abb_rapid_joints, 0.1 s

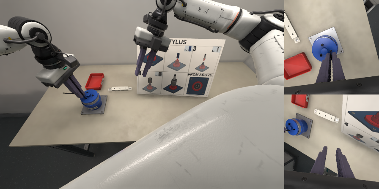R joints 91 59 -79 102 -69 87 -120, 443 -210 180, -4 38 -92, -27 -89 -36, 26. L joints 104 16 -106 78 -74 81 -73, 517 68 120, 0 1 -100, -75 67 1, 6. Torso joints 378. Base. Head -30 53. Camera 133 -37 489, 52 -30 -80, -50 -86 0
T_ROB_R: MoveAbsJ [91.0,58.9,-79.3,101.9,-69.1,87.2,-119.9], vmax, fine, tool0;
T_ROB_R: g_MoveTo 26.3;
T_ROB_L: MoveAbsJ [103.9,16.1,-106.4,77.6,-74.2,81.5,-73.5], vmax, fine, tool0;
T_ROB_L: g_MoveTo 6.0;
Set_torso [378.1];
Set_base [0.0,0.0,0.0];
Set_head [-30.2,53.1];

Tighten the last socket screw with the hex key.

T_ROB_R: MoveAbsJ [91.0,59.0,-79.2,102.0,-69.1,87.2,-119.9], vmax, fine, tool0;
T_ROB_L: MoveAbsJ [104.7,16.5,-107.0,78.9,-73.9,80.6,-59.9], vmax, fine, tool0;
T_ROB_L: g_MoveTo 0.0;
Set_head [-30.1,53.0];
